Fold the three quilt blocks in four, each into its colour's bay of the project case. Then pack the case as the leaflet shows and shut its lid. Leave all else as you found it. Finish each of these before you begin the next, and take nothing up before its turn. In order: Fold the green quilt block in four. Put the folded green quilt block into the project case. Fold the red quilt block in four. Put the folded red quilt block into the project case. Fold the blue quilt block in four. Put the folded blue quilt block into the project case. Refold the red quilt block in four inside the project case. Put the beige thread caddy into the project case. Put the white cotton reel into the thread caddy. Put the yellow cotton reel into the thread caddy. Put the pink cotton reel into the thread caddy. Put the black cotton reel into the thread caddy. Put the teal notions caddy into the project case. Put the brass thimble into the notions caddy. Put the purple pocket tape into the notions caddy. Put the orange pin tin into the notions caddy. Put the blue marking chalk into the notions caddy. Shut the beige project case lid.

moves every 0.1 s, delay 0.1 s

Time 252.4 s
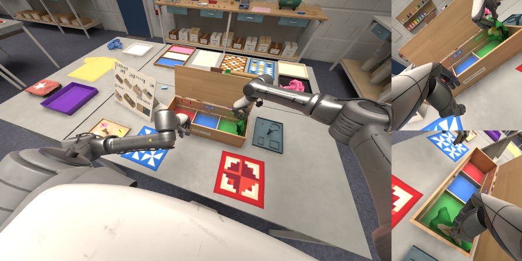C554 R569647376537592487413539530000t516535634i520550634m506551634r488551632e608565302 L487643352500600500466500406049t513482634i525417636m506416635r489416632e393611307 E520554

R500518498t503525491
R498518499t503525491
R496516500t503525491
R492515501500500501500t503525491
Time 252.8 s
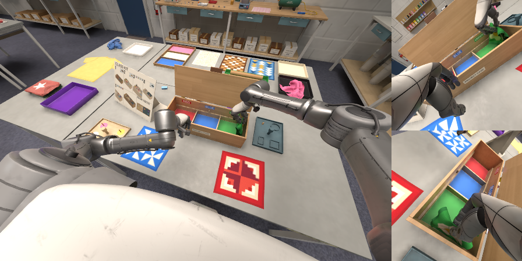C554 R569655376539591487414541530000t516535634i520550634m506551634r488551632e605570302 L487643352500600500466500406049t513482634i525417636m506416635r489416632e393611307 E520554

R489513502t503525491
R488509502501500501500t503525491
R490505502t503525491
Rt503525491
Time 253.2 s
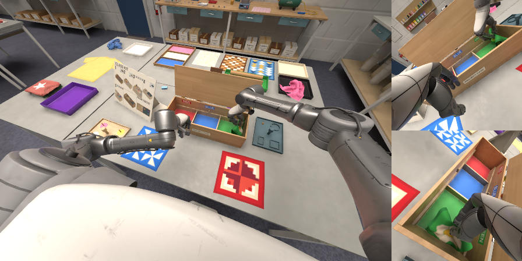C554 R565661377537592487413540530000t516535634i520550634m506551634r488551632e600574303 L487643352500600500466500406049t513482634i525417636m506416635r489416632e393611307 E520554

Rt503525491
Rt503525491
R500499498t503525491
Rt503525491
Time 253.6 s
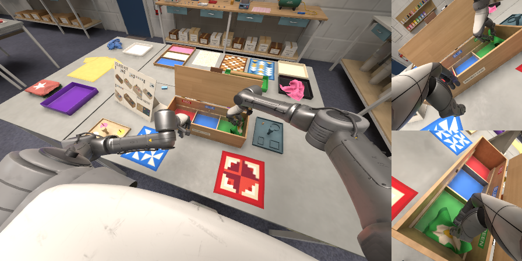C554 R564662378537592487413539530000t516535634i520550634m506551634r488551632e599574303 L487643352500600500466500406049t513482634i525417636m506416635r489416632e393611307 E520554

Rt503525491
R501499498t503525491
Rt503525491
Rt503525491
Rt503525491
Rt503525491
Rt503525491
R499500499t503525491
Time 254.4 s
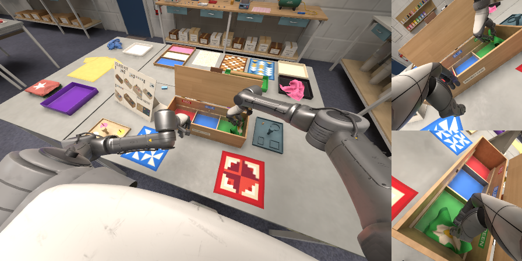C554 R564662378537592488413539530000t516535634i520550634m506551634r488551632e599574303 L487643352500600500466500406049t513482634i525417636m506416635r489416632e393611307 E520554

R497503499500500501500t503525491
R494506500t503525491
R493508501501500501500t503525491
R492509502501500502500t503525491
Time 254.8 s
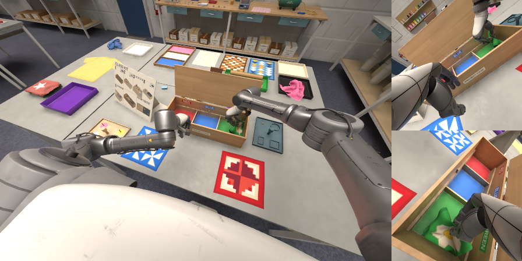C554 R562664379536592487413539530000t516535634i520550634m506551634r488551632e597576304 L487643352500600500466500406049t513482634i525417636m506416635r489416632e393611307 E520554

R491510502t503525491
R491510501501500501500t503525491
R491509501501500502500t503525491
R492509501501500502500t503525491
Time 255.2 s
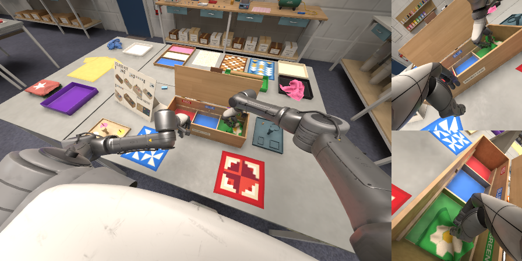C554 R558669380534593488412536530000t516535634i520550634m506551634r488551632e593579304 L487643352500600500466500406049t513482634i525417636m506416635r489416632e393611307 E520554

R491509501502500502500t503525491
R492509501502500502500t503525491
R492509501501500502500t503525491
R493508500501500502500t503525491
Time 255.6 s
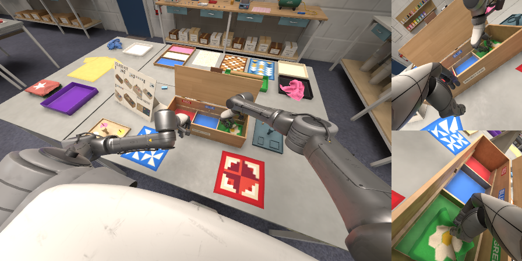C554 R554673381531594490411533531000t516535634i520550634m506551634r488551632e588583305 L487643352500600500466500406049t513482634i525417636m506416635r489416632e393611307 E520554

R495506500t503525491
R497503500501500501500t503525491
Rt503525491
Rt503525491
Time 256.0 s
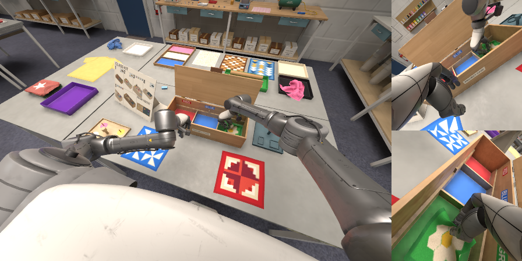C554 R552676382529595490410531531000t516535634i520550634m506551634r488551632e584585305 L487643352500600500466500406049t513482634i525417636m506416635r489416632e393611307 E520554

Rt503525491
Rt503525491
Rt503525491
Rt503525491
R501498498t503525491
Rt503525491
Rt503525491
Rt503525491
Rt503525491
Rt503524492i501489495m500496498r500501500
R501498498500500501500t501516495i503496498m500503500r500507500
R501498498501500503500t500503499i503509501m500514501r500511500e500498501
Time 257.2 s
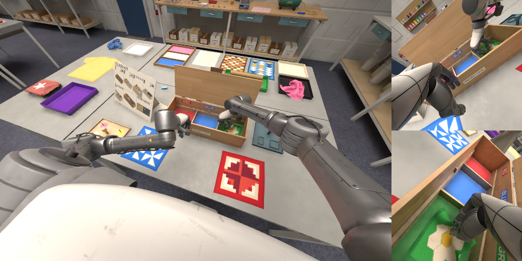C554 R552676382529595490410531531000t516535634i520551634m506551634r488551631e584585305 L487643352500600500466500406049t513482634i525417636m506416635r489416632e393611307 E520554

R501498498501500503500t499495500i503518501m500515500r500514500
R500497498501500503500t499492500i502521501m500516500r500509499
R500497498501500503500i501512500m500508500r500509500
R499498498501500503500i500503500m500507501
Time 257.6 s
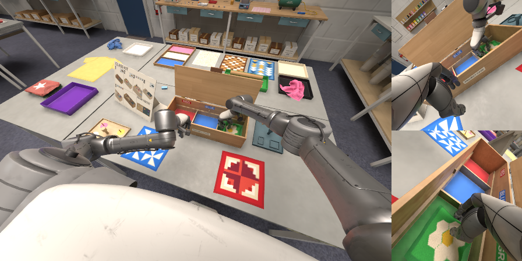C554 R552675382526596491409527532018t516533634i525568636m507566634r488565631e586584305 L487643352500600500466500406049t513482634i525417636m506416635r489416632e393611307 E520554

R498498498501500503500
R499498498501500502500m500505501
hold
Rm500505502
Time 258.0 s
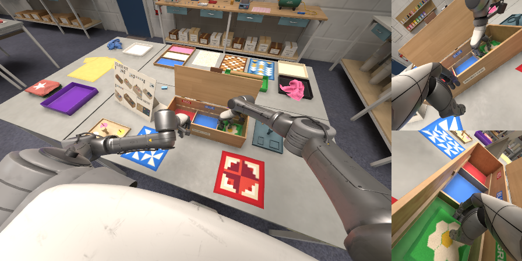C554 R552675382522597493408523532024t515530634i525571636m506569634r488571631e588585304 L487643352500600500466500406049t513482634i525417636m506416635r489416632e393611307 E520554

hold
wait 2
R496499499501500503500
R492498501502500507500
R490496502503499510500
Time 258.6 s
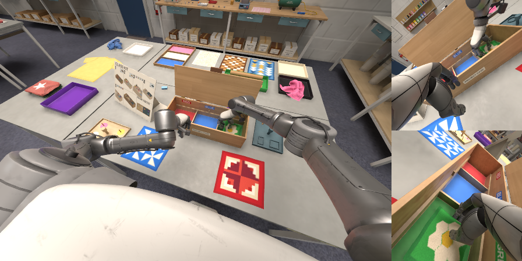C554 R551675382520598493408521532024t515530634i525571636m506570635r488571631e588585303 L487643352500600500466500406049t513482634i525417636m506416635r489416632e393611307 E520554

R489494502504499511500m500507501
R489492501503500509500m500510502
R490490500502500506500
R490487500501500504500m500513503
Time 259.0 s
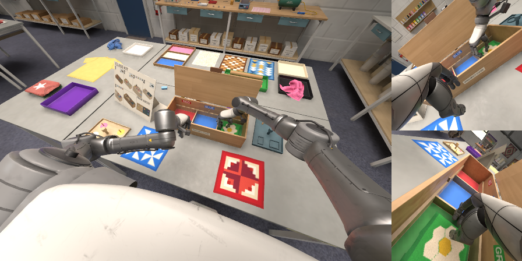C554 R548673384506600498406506533022t515530634i525571636m506565633r488571631e590587302 L487643352500600500466500406049t513482634i525417636m506416635r489416632e393611307 E520554

R494487500501500503500m500509502
R497485499
R500484498501500502500m500498500
R501484498m500494499
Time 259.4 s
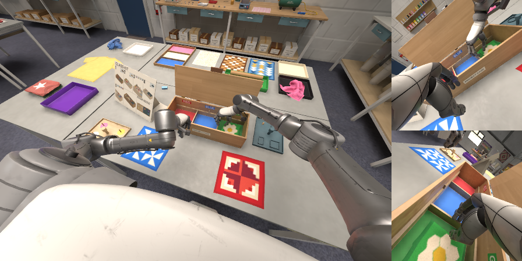C554 R545668384501600500406501533028t515530634i525571636m506578637r488571631e594586301 L487643352500600500466500406049t513482634i525417636m506416635r489416632e393611307 E520554

R501485498m500494499
R500485498m500496499
R500485498e504490503
R501487498
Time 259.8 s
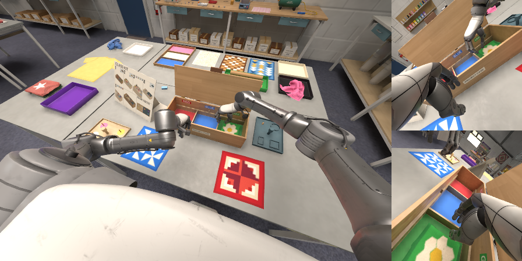C554 R544661385500600501406500533025t515530634i525571636m506572636r488571631e597584300 L487643352500600500466500406049t513482634i525417636m506416635r489416632e393611307 E520554

R501490498
hold
hold
hold
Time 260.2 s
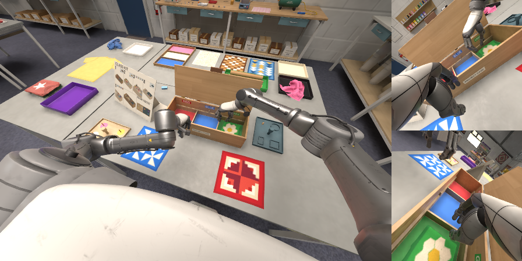C554 R545657384500600501406500533025t515530634i525571636m506571635r488571631e600581301 L487643352500600500466500406049t513482634i525417636m506416635r489416632e393611307 E520554

R503492496500504500500
R507485493500508500500
R510479490500512500500
R511475489500514500500
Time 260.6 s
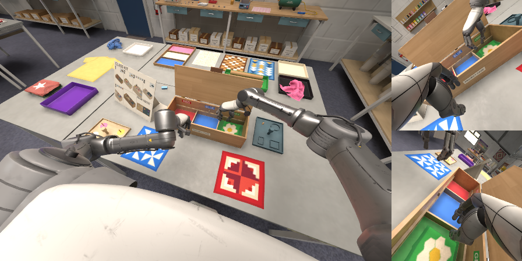C554 R546655383500600500408500538025t515530634i525571636m506571635r488571631e604579299 L487643351500600500466500406049t513482634i525417636m506416635r489416632e393611307 E520554

R512474488500515500500
R511475488500515501500
R509479490500513501500
R507484492500510500500
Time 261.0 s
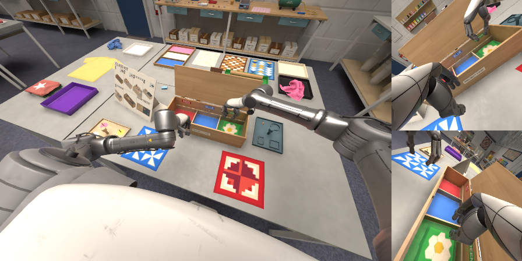C554 R551644379501600500418500557025t515530634i525571636m506571635r488571631e617573293 L487643352500600500466500406049t513482634i525417636m506416635r489416632e393611307 E520554

R504491495
hold
R500499499500500501500
hold
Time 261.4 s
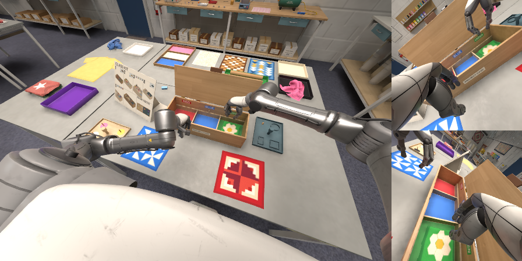C554 R553640378501600500424500565025t515530634i525571636m506571635r488571631e621571291 L487643352500600500466500406049t513482634i525417636m506416635r489416632e393611307 E520554

R500499497500501500500t500498501i500503500m500503500r500503500
R502498491500504500500t499495500i500506500m500506500r500507500 L503499498
R505496483500509500500t499492500i500509500m500509500r500510500e512500489 L505499498
R508496476500513500500t498490500i500510500m500510500r500510500e517504482 L507500497
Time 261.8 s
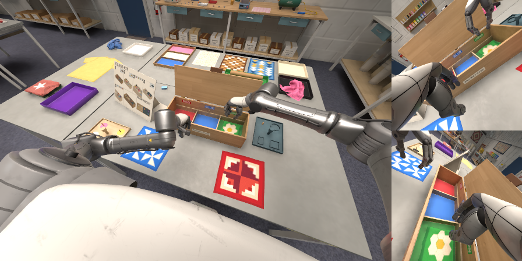C554 R553640376500600500425500567030t515528634i525574636m506574635r488574631e622572289 L487643351500600500466500406049t513482634i525417636m506416635r489416632e394611307 E520554

R509496472500515500500 L509500497
R509497471500517500500 L510501496
R508497472500517500500 L511501496
R507498472500517500500 L511502497
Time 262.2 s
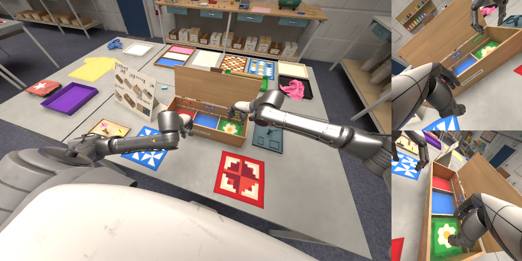C554 R556638366500600500442500581049t513518634i525584636m506584635r488584631e629575280 L490643351500600500466500406049t513482634i525417636m506416635r489416632e397613308 E520554

R506498472500517500500 L511502497
R505499472499517500500 L512501496
R504500473499517500500 L513501495
R504500474500517499500 L513502495
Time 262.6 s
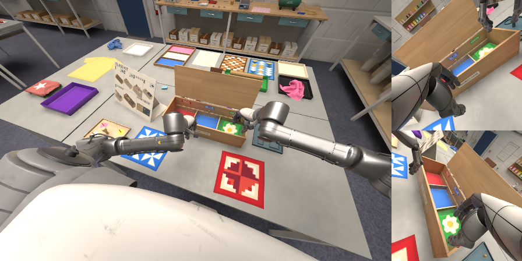C554 R559638355500600500464500593050t513518634i525584636m506584635r488584631e634583270 L495644350500600500466500406049t513482634i525417636m506416635r489416632e402616310 E520554

R504501474500517499500 L513503495
R503503475499517500500 L514503495501499500500
R502506476499517500500 L515502494
R501510476499516499500e494518491 L516503493500498500500
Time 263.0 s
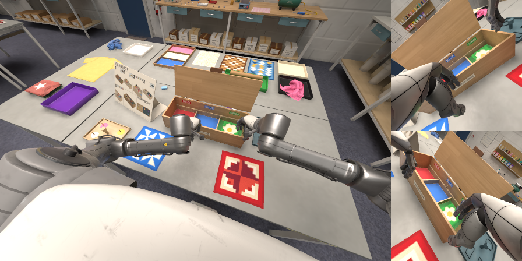C554 R561638344500600501489499599050t513518634i525584636m506584635r488584631e634591263 L501646348500600500466500406049t513482634i525417636m506416635r489416632e408619310 E520554

R501514477499516499500e492520491 L517504493500498500500
R500517478500517499500e490523491 L518505493500498500500
R499519478500517499500e488524490 L518504493e519506503
R499517481499514499500 L515504493500499500500e516504502
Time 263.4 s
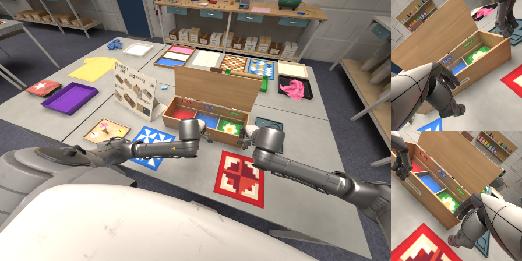C554 R561643335500600501514499599050t513518634i525584636m506584635r488584631e631599258 L509647346500600500469500405049t513482634i525417636m506416635r489416632e416623311 E520554

R499513486499510500500 L511503494500499500500e513504501
R499508492 L506501497
R499503497500502499500 L502500498
hold
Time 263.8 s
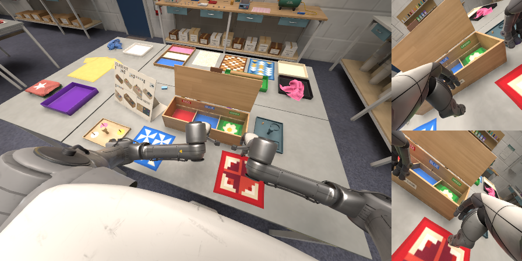C554 R561649329499600500529500596050t513518634i525584636m506584635r488584631e628606254 L514649344500600500470500404049t513482634i525417636m506416635r489416632e422625311 E520554

hold
R499499499
hold
R499499499
R499500500
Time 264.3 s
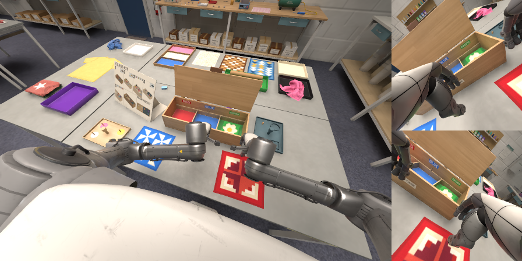C554 R561649329500600500530500595050t513518634i525584636m506584635r488584631e627606255 L514649344500600500470500405049t513482634i525417636m506416635r489416632e422625311 E520554

R499500500
hold
hold
B500499500
B496493500
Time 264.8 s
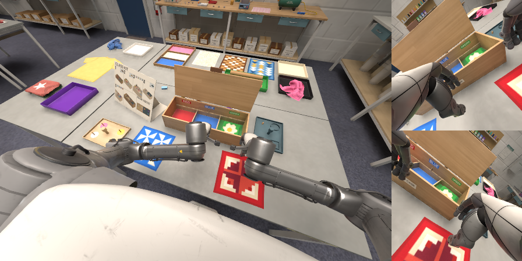C554 R561649329500600500530500595050t513518634i525584636m506584635r488584631e627607255 L514649344500600500470500405049t513482634i525417636m506416635r489416632e422625311 E520554

B489481500
B482468500
B477458499
R504499495500500501500 B473451499
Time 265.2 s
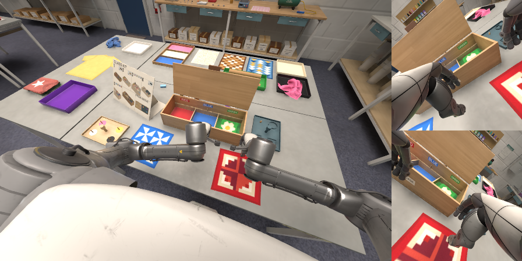C555 R562649328501600500530500595050t513518634i525584636m506584635r488584631e629606253 L514649343501600500470500405049t513482634i525417636m506416635r489416632e424625309 E520554

B472450500
B474453500
L497500502 B478460499
B484470499
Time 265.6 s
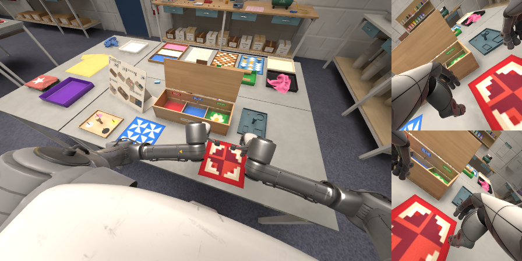C554 R560649330500600500530500595050t513518634i525584636m506584635r488584631e626607256 L513649344500600500470500405049t513482634i525417636m506416635r489416632e420625312 E520554

B491484500
hold
hold
hold
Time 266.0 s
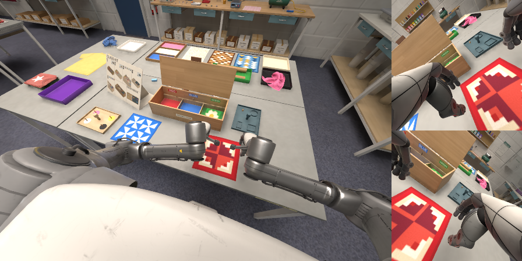C554 R560649330500600500530500595050t513518634i525584636m506584635r488584631e625607257 L513649345500600500470500405049t513482634i525417636m506416635r489416632e420625312 E520554

hold
hold
hold
hold
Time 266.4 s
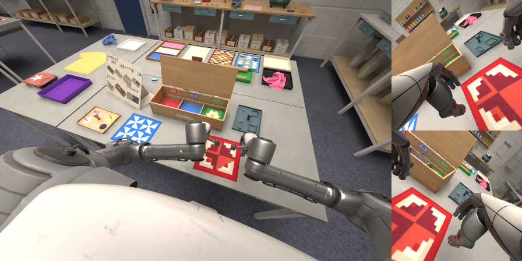C554 R561649329500600500530500595050t513518634i525584636m506584635r488584631e627606255 L514649344500600500470500405049t513482634i525417636m506416635r489416632e422625311 E520554

hold
R499504500t500501500i500499500m500499500r500499500 L499505500t500499500m500501500r500501500
R499510499 L499510499
R499515498 L499515498
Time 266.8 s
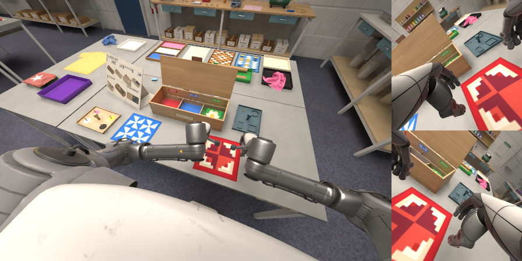C554 R561650329500600500530500595050t513518634i525584636m506584635r488584631e627607255 L514650344500600500470500405049t513482634i525417636m506416635r489416632e422625311 E520554

R499518498 L498519498501500500500
R499519498501500500500 L499521499
R499519499 L499520499
R498520499e496505497 L499520499
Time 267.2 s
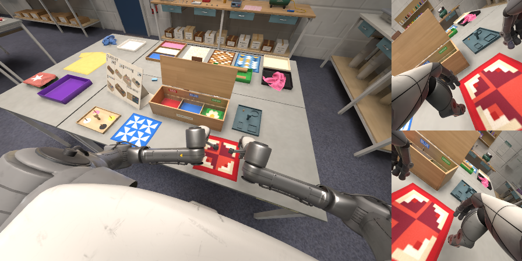C554 R561657329500600500530500595048t513519634i525583636m506583635r488583631e625610252 L513658344500600501470501405048t513481634i525417636m506417635r489417632e420626308 E520554

R499521499e496505498 L499520499
R499520500501500499500e496506497 L499520499501500499500
R499520499 L500520499
R500519499 L499519499e498501496
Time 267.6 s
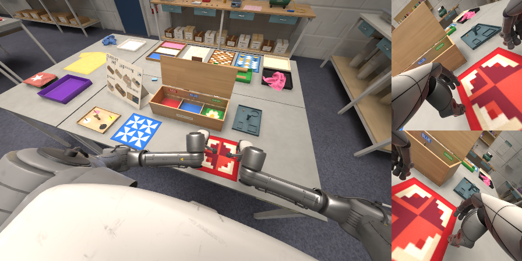C554 R560666329501600501530499595048t513519634i525583636m506583635r488583631e623613251 L513667344500600501470501405048t513481634i525417636m506417635r489417632e418628304 E520554

R500519499 L499519499e499501497
R500519499501500500500 L499520499e499502496
R500519499 L500519499e500503495
R500516499 L499515500e501503496
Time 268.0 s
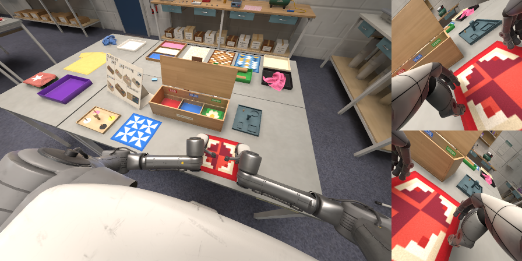C554 R560675329501600501530499595048t513519634i525583636m506583635r488583631e621615249 L513676344500600501470501405048t513481634i525417636m506417635r489417632e418629302 E520554

R500512498 L499512499e500502497
R500506498
L500501499
hold
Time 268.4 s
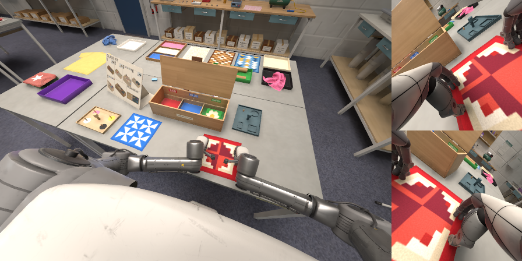C554 R560680329501600501530498595048t513519634i525583636m506583635r488583631e620617248 L513680344501600501470501405047t513481634i525417636m506417635r489417632e418630301 E520554

R500501500 Lt500501500
Rt500501500i500497500m500498500r500498500 Lt500498500i500503500m500502500r500502500
Rt501505500i500494500m500495500r500495500 Lt501495500i500507500m500505500r500506500
Rt501505500i500494500r500495500 Lm500505500
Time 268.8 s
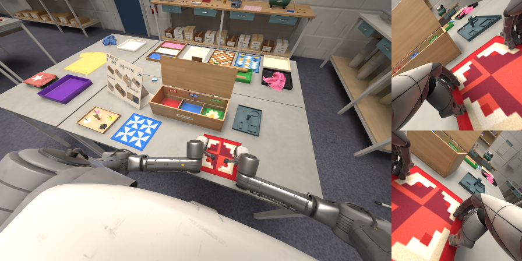C554 R560680329501600501530499595046t513519634i525581636m506582635r488582631e620617248 L513680344501600501470501405046t513481634i525418636m506418635r489418632e418630301 E520554

Ri500494500m500495500r500495500 Lt501495500i500507500m500505500r500506500
Rt501505500i500494500m500495500r500495500 Lt501495500i500507500m500505500r500506500
Rt501505500i500494500m500495500r500495500 Lt501495500i500507500m500505500r500506500
Rt501505500i500494500m500495500r500495500 Lt501494500i500508499m500505500r500506500
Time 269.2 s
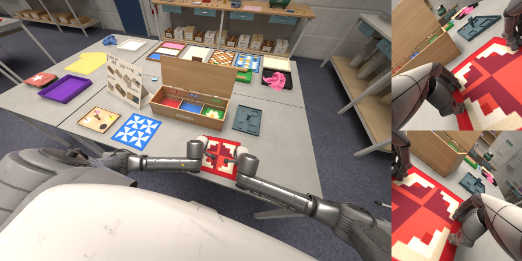C554 R560680329501600501530499595036t514522634i525573636m506575635r488575631e620617248 L513680344501600501470502405035t514477634i525427636m506425635r489427632e418630301 E520554

Rt501506500i500494500m500495500r500495500 Lt501494500i499508499m500505500r500506500
Rt501506500i500494500m500495500r500495500 Lt501493500i499507500m500505500r500506500
Rt501507500i500494500m500495500r500495500 Lt501492500i500505500m500505500r500506500
Rt501507500i500494500m500495500r500495500 Lt501492500i500505500m500505500r500506500
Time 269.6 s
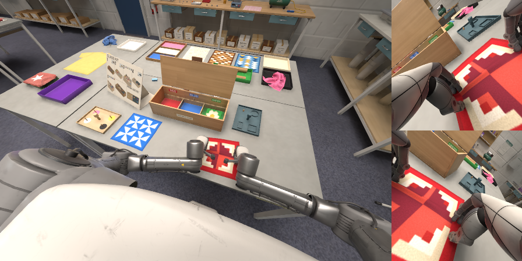C554 R560680329501600501530499595025t514526635i525565636m506568635r488568631e620617248 L513680344501600501470501405024t514474635i525436636m506432636r489434632e418630301 E520554

Rt501507500i500493500m500495500r500495500 Lt502491499i500506500m500505500r500506500
Rt501507500i500493500m500495500r500495500 Lt502490499i500506500m500506500r500506499
Rt501508499i500493499m500495500r500495500 Lt502490499i500506500m500506500r500506499
Rt501508500i500493499m500495500r500495500 Li500506499m500506500r500506500
